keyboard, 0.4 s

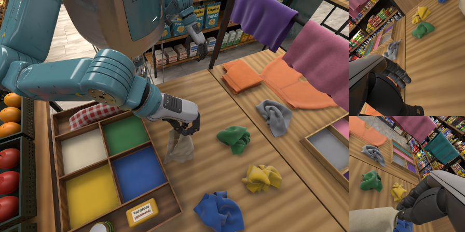R 37 361 191, 14 99 -1, 99 -14 -5, 0, tips 11 40 125, 21 48 125, 4 52 126. L 114 478 649, 1 100 0, -76 1 65, 49, tips 15 -15 124, 21 -79 125, 4 -79 125. Base. Camera 1379, 3 85 53, 100 -4 0

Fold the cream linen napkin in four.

R> d1 r1 L> r1
